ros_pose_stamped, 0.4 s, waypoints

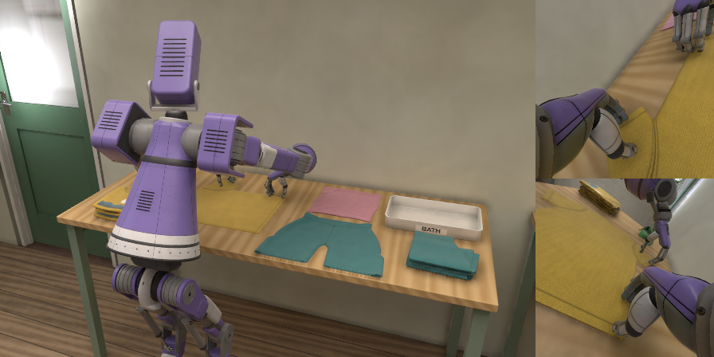R 580 -146 24, 0 0 -100, 9 100 0, 45, tips 15 17 124, 21 77 125, 4 77 125, -12 78 122. L 631 122 23, 0 0 -100, -86 51 0, 45, tips 15 -17 124, 21 -77 125, 4 -77 125, -12 -77 122. Base. Camera -1120 -778 879, 85 34 -39, 36 -93 -1
right_pose: {position: {x: 0.5801, y: -0.1461, z: 0.0235}, orientation: {x: 0.043, y: 0.999, z: -0.002, w: 0.000}}
right_gripper: {position: 0.0448}
right_thumb: {thumb_x: 0.0151, thumb_y: 0.0171, thumb_z: 0.1243}
right_index: {index_x: 0.0209, index_y: 0.0767, index_z: 0.1253}
right_middle: {middle_x: 0.0041, middle_y: 0.0770, middle_z: 0.1252}
right_ring: {ring_x: -0.0123, ring_y: 0.0776, ring_z: 0.1216}
left_pose: {position: {x: 0.6315, y: 0.1215, z: 0.0229}, orientation: {x: -0.497, y: 0.868, z: 0.000, w: 0.001}}
left_gripper: {position: 0.0449}
left_thumb: {thumb_x: 0.0152, thumb_y: -0.0168, thumb_z: 0.1242}
left_index: {index_x: 0.0208, index_y: -0.0768, index_z: 0.1254}
left_middle: {middle_x: 0.0042, middle_y: -0.0767, middle_z: 0.1253}
left_ring: {ring_x: -0.0123, ring_y: -0.0775, ring_z: 0.1216}
base: {forward: 0.0000, left: 0.0000, turn_left: 0.000}

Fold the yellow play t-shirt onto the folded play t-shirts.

right_pose: {position: {x: 0.5801, y: -0.1463, z: 0.0210}, orientation: {x: 0.044, y: 0.999, z: -0.002, w: 0.000}}
right_gripper: {position: 0.0450}
right_thumb: {thumb_x: 0.0152, thumb_y: 0.0168, thumb_z: 0.1243}
right_index: {index_x: 0.0209, index_y: 0.0763, index_z: 0.1255}
right_middle: {middle_x: 0.0042, middle_y: 0.0772, middle_z: 0.1253}
right_ring: {ring_x: -0.0123, ring_y: 0.0778, ring_z: 0.1216}
left_pose: {position: {x: 0.6315, y: 0.1216, z: 0.0204}, orientation: {x: -0.497, y: 0.868, z: 0.000, w: 0.001}}
left_gripper: {position: 0.0456}
left_thumb: {thumb_x: 0.0153, thumb_y: -0.0168, thumb_z: 0.1242}
left_index: {index_x: 0.0208, index_y: -0.0769, index_z: 0.1255}
left_ring: {ring_x: -0.0123, ring_y: -0.0781, ring_z: 0.1215}
